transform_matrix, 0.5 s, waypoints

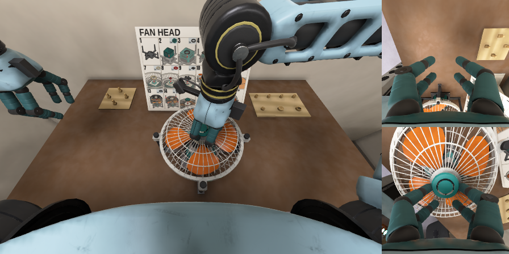R 293 -47 160, 1 -2 -100, 87 -50 2, 45, tips 18 -30 131, 19 31 131, -19 22 130, -19 -21 130. L 344 350 196, 0 0 -100, 100 -3 0, 36, tips 19 26 131, 19 -26 131, -19 -26 131, -19 26 131. Base. Head 0 57. Camera 122 1 445, 54 0 -84, 0 -100 0
right matrix: 0.499 0.867 0.014 0.293 0.867 -0.499 -0.018 -0.047 -0.008 0.021 -1.000 0.160; gripper: 0.045; thumb: 0.018 -0.030 0.131; index: 0.019 0.031 0.131; middle: -0.019 0.022 0.130; ring: -0.019 -0.021 0.130
left matrix: 0.026 1.000 -0.001 0.344 1.000 -0.026 0.000 0.350 0.000 -0.001 -1.000 0.196; gripper: 0.036; thumb: 0.019 0.026 0.131; index: 0.019 -0.026 0.131; middle: -0.019 -0.026 0.131; ring: -0.019 0.026 0.131
base: 0.000 0.000 0.000
head: 0.001 1.000

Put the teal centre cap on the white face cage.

right matrix: 0.505 0.863 0.016 0.293 0.863 -0.505 -0.005 -0.047 0.004 0.016 -1.000 0.156; gripper: 0.030; thumb: 0.018 -0.018 0.129; index: 0.022 0.012 0.126; middle: -0.019 0.014 0.127; ring: -0.019 -0.013 0.127
left matrix: 0.027 1.000 0.000 0.344 1.000 -0.027 0.004 0.351 0.004 0.000 -1.000 0.196
head: -0.008 0.996
